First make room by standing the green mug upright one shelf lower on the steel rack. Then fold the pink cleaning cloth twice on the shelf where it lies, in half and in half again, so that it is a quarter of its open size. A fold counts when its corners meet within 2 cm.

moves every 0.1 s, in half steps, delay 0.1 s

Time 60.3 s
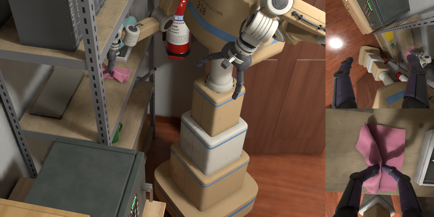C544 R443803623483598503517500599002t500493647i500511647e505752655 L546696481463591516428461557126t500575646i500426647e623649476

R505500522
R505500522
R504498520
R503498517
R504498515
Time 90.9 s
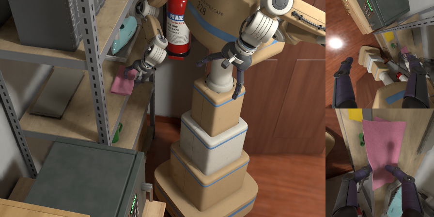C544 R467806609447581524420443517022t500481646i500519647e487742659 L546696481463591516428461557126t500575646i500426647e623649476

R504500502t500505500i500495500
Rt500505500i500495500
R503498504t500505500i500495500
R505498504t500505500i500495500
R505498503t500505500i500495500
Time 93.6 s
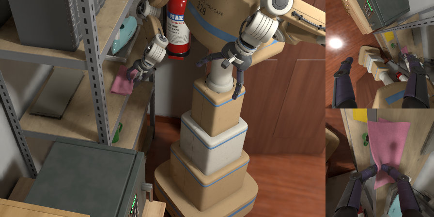C544 R468805609453585523416449518001t500492647i500510648e488743660 L546696481463591516428461557126t500575646i500426647e623649476

R490488506493498474500
R488488506490498475500
R488490506487498476500
R486492506485496475500
R483494507485496475500
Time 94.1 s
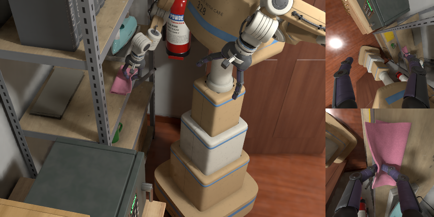C544 R466803609474595514406471520001t500492647i500510648e501750664 L546696481463591516428461557126t500575646i500426647e623649476

R480494508486498478500
R480496510484500479500
R480498510484500479500
R482498509488500483500
R488498506492500489500
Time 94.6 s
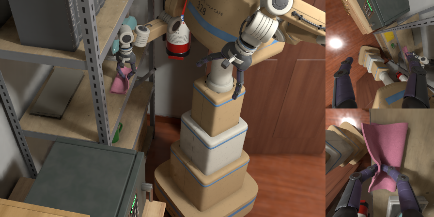C544 R462803611497600499402497521001t500492647i500509648e513754654 L546696481463591516428461557126t500575646i500426647e622649476

R494498504495500496500
hold
R500498504500500500500
hold
R501498503
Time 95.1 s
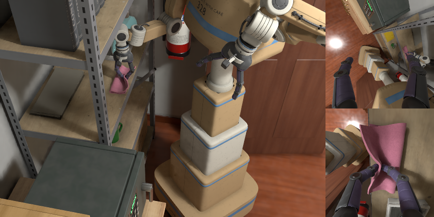C544 R460803611502600494402503521001t500492647i500509648e513754650 L546696481463591516428461557126t500575646i500426647e623649476

hold
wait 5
R505498503502500505500
R511498501506500512500
R516498499509500518500
R520500496511500523500
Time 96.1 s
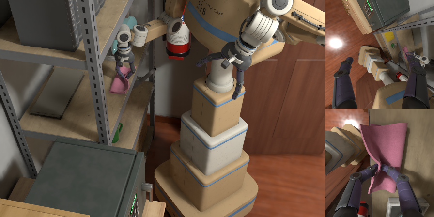C544 R461803611498600497402499521001t500492647i500509648e514754653 L546696481463591516428461557126t500575646i500426647e623649476

R521502497510500525500
R520504496510500525500
R520506496508500524500
R520508496508502524500
R516506499507502519500
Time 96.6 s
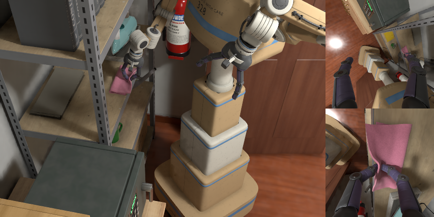C544 R466804609474596508406473519001t500492647i500510648e506751666 L546696481463591516428461557126t500575646i500426647e623649476

R513506502505500513500
hold
R503500504499500502500
hold
hold
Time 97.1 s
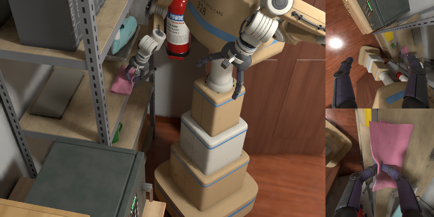C544 R468806609464592512409462519001t500492647i500510648e498748668 L546696481463591516428461557126t500575646i500426647e623649476

hold
hold
Rt500507496i500489495
R504500502t500499498i500498497
Rt500493499i500504499
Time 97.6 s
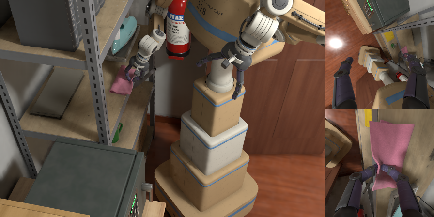C544 R468806609464593511409462519002t500492647i500510648e498748668 L546696481463591516428461557126t500575646i500426647e623649476

R501500503t500493499i500505499
Rt500494500i500506500
Rt500498500i500503500
Ri500501500
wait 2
R502496501t500505500i500495500
R504494502
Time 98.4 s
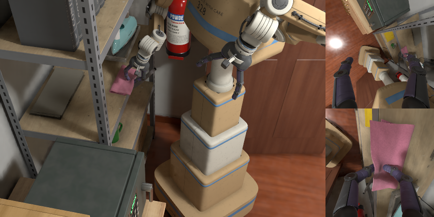C544 R468806609464593511409462519014t500484646i500515647e498748668 L546696481463591516428461557126t500575646i500426647e623649476

R504494502t500505500i500495500
R504494502t500505500i500495500
Rt500505500i500495500
R504496502t500505500i500494500
Rt500506499i500493499
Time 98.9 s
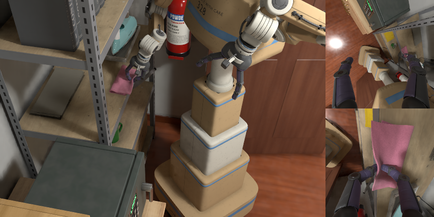C544 R469805609464593511409462519002t500491647i500510647e497747668 L546696481463591516428461557126t500575646i500426647e623649476

Rt500507499i500492499
Rt500506498i500492497
Rt500510496i500486494
Rt500511495i500483493
hold
Ri500484493
hold
R501496503
R500492504499500497500
R498490504498500495500
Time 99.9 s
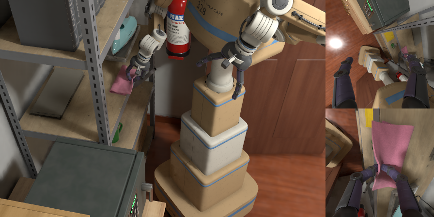C544 R469805609464593511409463519000t500492648i500509649e497747668 L546696481463591516428461557126t500575646i500426647e623649476

R495486502497500488500
R489484504495500482500
R485488508493500479500
R480494508489498477500
R478496509488498479500
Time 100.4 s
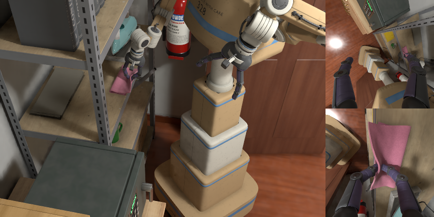C544 R467802609477597507405476520000t500492648i500509649e505751665 L546696481463591516428461557126t500575646i500426647e623649476

R478498509490500480500
R479498507492500480500
R479498506491500482500
R485498508494500486500
R490496506495500491500
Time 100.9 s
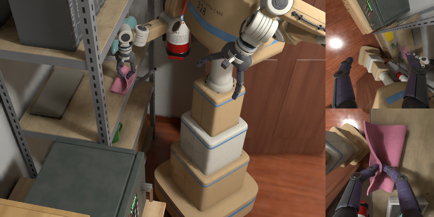C544 R461802610498600497402498521000t500492648i500509649e513754654 L546696481463591516428461557126t500575646i500426647e622649476

R496496505497500496500
hold
hold
hold
hold
hold
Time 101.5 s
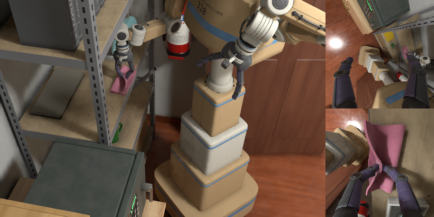C544 R460802611502600494402503521000t500492648i500509649e513754651 L546696481463591516428461557126t500575646i500426647e623649476

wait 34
R496498505498500499500
R488500506496500498500
R481500507496500498500
R475498510494500499500
R468498511492500498500
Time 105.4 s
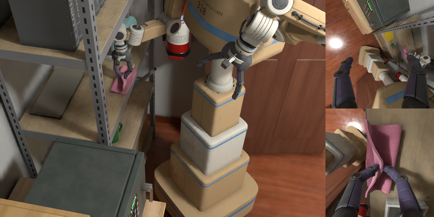C544 R458802611503600493402504521000t500492648i500509649e512754649 L546696481463591516428461557126t500575646i500426647e623649476

R466498510491500500500
R463498511493500501500
R463500511493500501500
R463500513493502501500
R463500511495500502500
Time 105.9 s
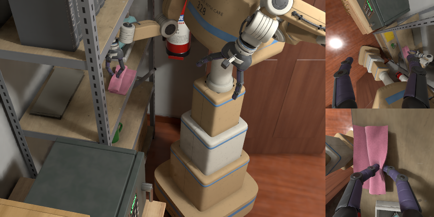C544 R448803614504599485402507520000t500492648i500509649e508752643 L546696481463591516428461557126t500575646i500426647e623649476

R463498511495500502500
R463498513495500502500
R463498513496500503500
R463498511496500505500
R462498510496502505500
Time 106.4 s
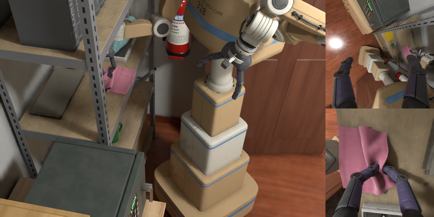C544 R438803616503598480402507520000t500492648i500509649e501748638 L546696481463591516428461557126t500575646i500426647e623649476

R464498509496502505500
R468498511
R473500509498500504500
R481498507498500504500
R488498506
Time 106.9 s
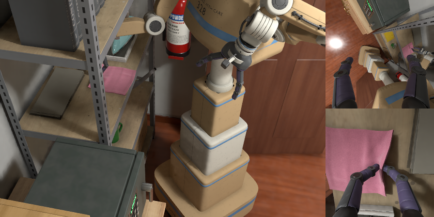C544 R428803618500597476402505521000t500492648i500509649e495744636 L546696481463591516428461557126t500575646i500426647e623649476

R494496504
R498496504499500502500
R501498503
hold
hold
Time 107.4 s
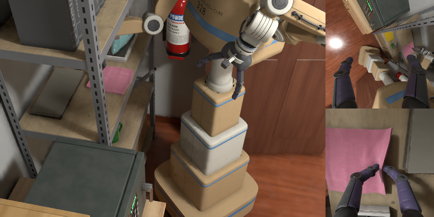C544 R426803618498597476402503520000t500492648i500509649e494744636 L546696481463591516428461557126t500575646i500426647e623649476

hold
R506498501502500501500
R511496501503500504500
R515496501504500506500
R521496499504500506500
R524496496505500509500
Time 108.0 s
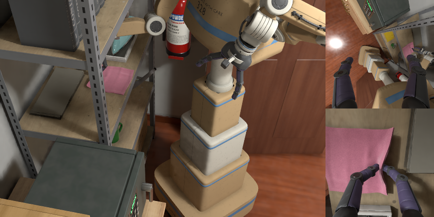C544 R427803618496597477402501521000t500492648i500509649e497746637 L546696481463591516428461557126t500575646i500426647e623649476

R527496495505500507500
R527496495505500504500
R527498495504500502500
R529498496504500502500
R527498495
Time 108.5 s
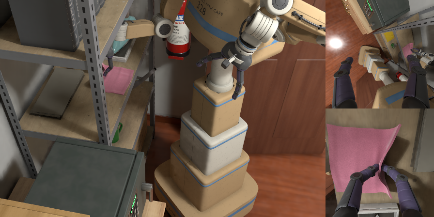C544 R434803616490598482402494521000t500492648i500509649e505750639 L546696481463591516428461557126t500575646i500426647e623649476

R527498495503500499500
R529498496504500500500
R523498498
R521500499
R516498499501500498500
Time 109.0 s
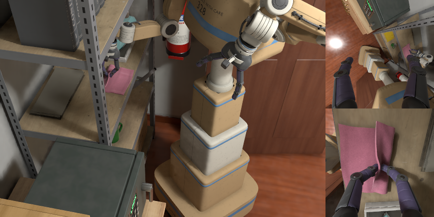C544 R441803615489598486402492521000t500492648i500509649e510752643 L546696481463591516428461557126t500575646i500426647e623649476

R511498501
R505498503
R504498502500500500500
hold
hold
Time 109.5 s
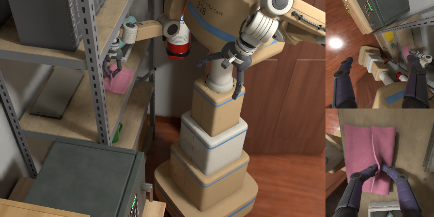C544 R444803614490599486402493521000t500492648i500509649e511753645 L546696481463591516428461557126t500575646i500426647e623649476

hold
hold
hold
hold
R504498502
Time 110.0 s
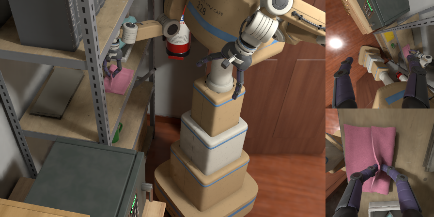C544 R444803614490599486402493521000t500492648i500509649e511753645 L546696481463591516428461557126t500575646i500426647e623649476

R509498500502500501500
R514498498503500499500
R517498497503500499500
R521498497503500499500
R528498498504500497500
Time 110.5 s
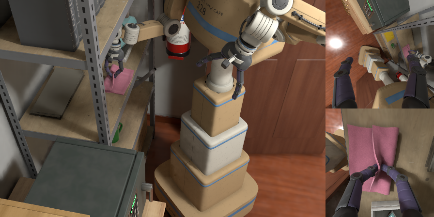C544 R446803613490599488402493520000t500492648i500509649e512753646 L546696481463591516428461557126t500575646i500426647e623649476

R530498497505500498500
R529498496504500500500
R527500495503500499500
R527500495503500499500
R524498496503500499500
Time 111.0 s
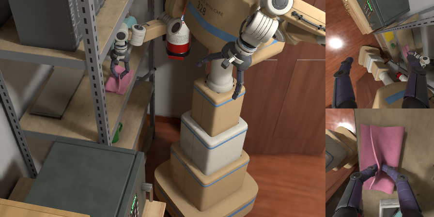C544 R453803612491599492402492520000t500492648i500509649e514754651 L546696481463591516428461557126t500575646i500426647e623649476

R521498499503500499500
R517500502
R511500501501500498500
R506498501
hold
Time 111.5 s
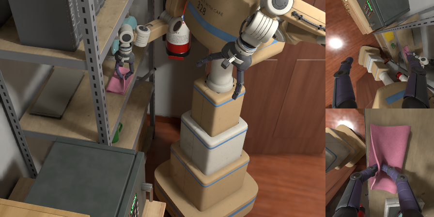C544 R459803611491600495402493520000t500492648i500509649e514754654 L546696481463591516428461557126t500575646i500426647e623649476

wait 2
Rt500508496i500487494
Rt500497498i500499497
Rt500485498i500513498
Rt500482499i500517499
Rt500484500i500517500
Rt500493500i500509500
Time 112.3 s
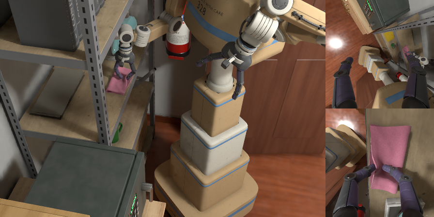C544 R459803611492600495402493520014t500483646i500514647e514754654 L546696481463591516428461557126t500575646i500426647e623649476

hold
hold
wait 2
R503496504
R505488503
R506478501
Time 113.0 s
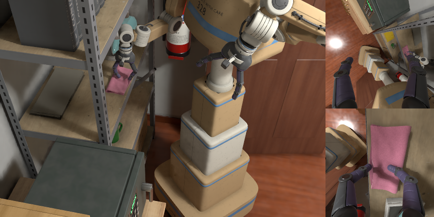C544 R460803610492600495402493520037t500473646i500527647e514754655 L546696481463591516428461557126t500575646i500426647e623649476

R505470503e477494511
R505468503499500497500
R503476504
R501484503499500497500
R501490503
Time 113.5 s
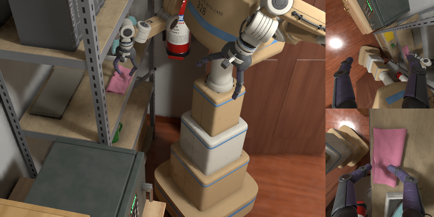C544 R461796610493600495402494520037t500473646i500527647e510753658 L546696481463591516428461557126t500575646i500426647e623649476

hold
R501498503
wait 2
R499498502500496500500t500494500i500506500
R499498502503490499500t500482500i500518500
R499498502503484499500t500472500i500529500
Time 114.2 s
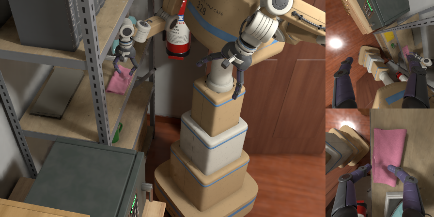C544 R461796610493600495402495519040t500471646i500528647e510753657 L546696481463591516428461557126t500575646i500426647e623649476

R496498503503480499500t500473500i500530500
R496498503504472497500t500481499
R496498503505468498500i500510499
R495498502505466498500
R495498502505466498500t500499500
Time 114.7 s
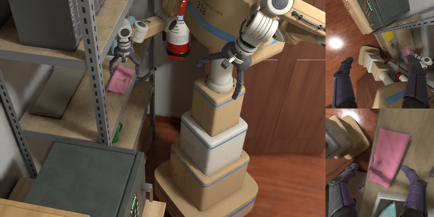C544 R460796610496600497400496500106t500438646i500561647e509753655 L546696481463591516428461557126t500575646i500426647e623649476

R496500503504466500500
R496500503504466500500
R496500503503468499500
R496498503503466499500
R497498501504466502500
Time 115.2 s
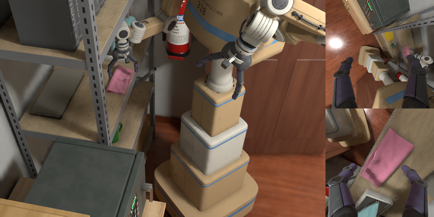C544 R458796610497600501406498465110t500436646i500563647e508753653 L546696481463591516428461557126t500575646i500426647e623649476

R497500501504468502500
R496500503504466502500
R495500502502466501500
R495500502502466501500
R496500503503468504500
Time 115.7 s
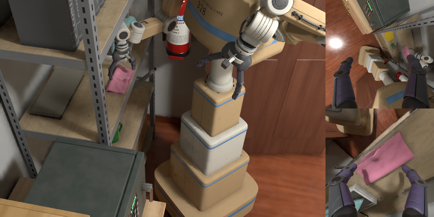C544 R457796610496600503423499436110t500436646i500563647e508753652 L546696481463591516428461557126t500575646i500426647e623649476

R496502503503468504500
R496502503503466504500
R496504503501466503500
R496504503501466503500
R498506504503466504500
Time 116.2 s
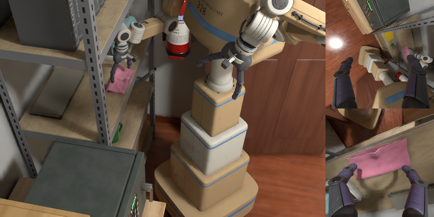C544 R456797610492600503447499415110t500436646i500563647e510753652 L546696481463591516428461557126t500575646i500426647e623649476

R498508504503468504500
R498510504502472501500
R498512504500476500500
R498512504500482500500
R499512502500488500500
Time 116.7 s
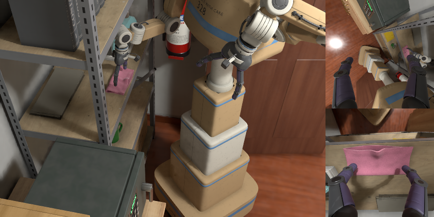C544 R455801610490599503474500403110t500436646i500563647e512754652 L546696481463591516428461557126t500575646i500426647e623649476

R501508503
hold
hold
hold
R500500504
R500502504
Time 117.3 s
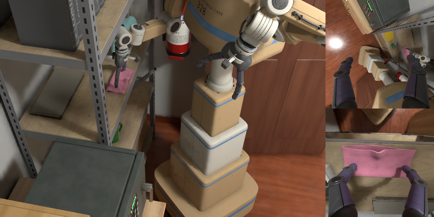C544 R455803610490599502479500402110t500436646i500563647e513754652 L546696481463591516428461557126t500575646i500426647e623649476

R501506503
R502510501
R501508503
R501506503
R501504503
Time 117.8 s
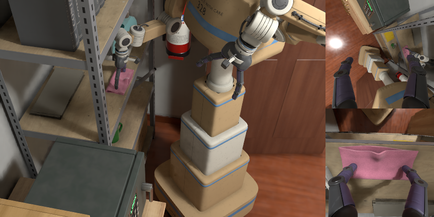C544 R455805610490599502479500402110t500436646i500563647e513754652 L546696481463591516428461557126t500575646i500426647e623649476

R501502503
R498500504497502501500
R496500505498506499500
R491498505500512500500
R489498504500516500500
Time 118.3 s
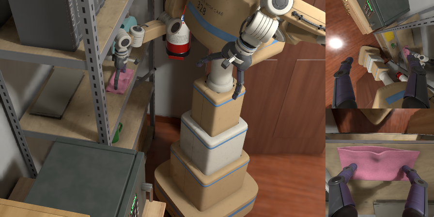C544 R454806610490599502477499403110t500436646i500563647e513754651 L546696481463591516428461557126t500575646i500426647e623649476

R488498506500518500500
R486498506498522499500
R486498506499524497500
R487498505501524498500
R487498505500524500500
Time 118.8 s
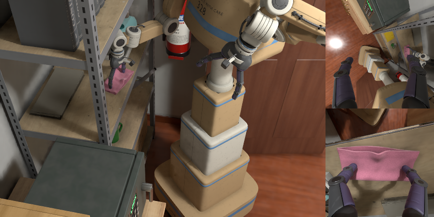C544 R450806611492600504457500410110t500436646i500563647e510753649 L546696481463591516428461557126t500575646i500426647e623649476

R488498506498524499500
R490496506498524499500
R492496507498524499500
R494498508498524499500
R495498506498524499500
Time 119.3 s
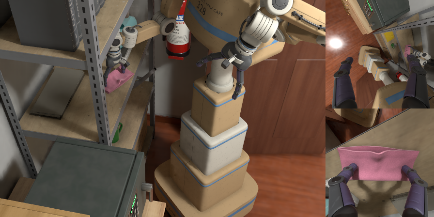C544 R447806612494600504437499422110t500436646i500563647e507752648 L546696481463591516428461557126t500575646i500426647e623649476

R493498505498524499500
R493498505498524499500
R495498506498524499500
R497498507498524499500
R497498505498522499500
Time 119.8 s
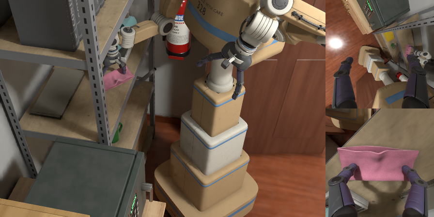C544 R445806613496600504421499439110t500436646i500563647e505751647 L546696481463591516428461557126t500575646i500426647e623649476

R497498505498524499500
R497498505498524499500
R497498505496524498500
R497498505496524498500
R500498504498522499500
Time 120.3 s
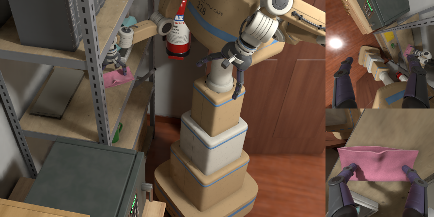C544 R444806613498600502409499459110t500436646i500563647e504750645 L546696481463591516428461557126t500575646i500426647e623649476

R500498504498524499500
R500498504498524499500
R503498504498524499500
R505498504497522501500
R506498505497524501500
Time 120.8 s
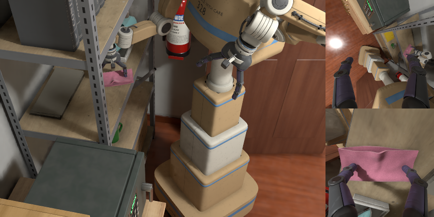C544 R444806614499600501402499480110t500436646i500563647e503750645 L546696481463591516428461557126t500575646i500426647e623649476

R506498505498524499500
R506498505498524499500
R507498503496524500500
R509498504496524500500
R509498504497524501500
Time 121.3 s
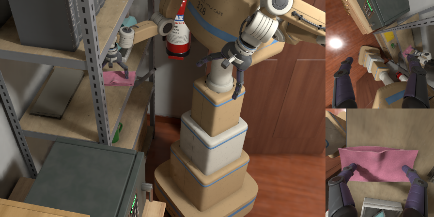C544 R446806614499600498400499503110t500436646i500563647e504751645 L546696481463591516428461557126t500575646i500426647e623649476

R509498504500520500500
R509498504500516500500
R507498503498512499500
R505498503498508499500
R504498502
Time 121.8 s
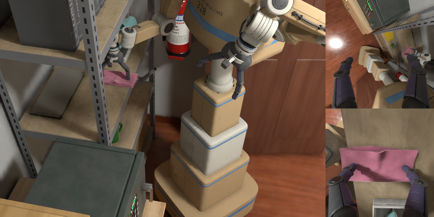C544 R448806615499600497402499519110t500436646i500563647e506751647 L546696481463591516428461557126t500575646i500426647e623649476

R504498502500502500500
R501498503
hold
hold
hold
R501492503
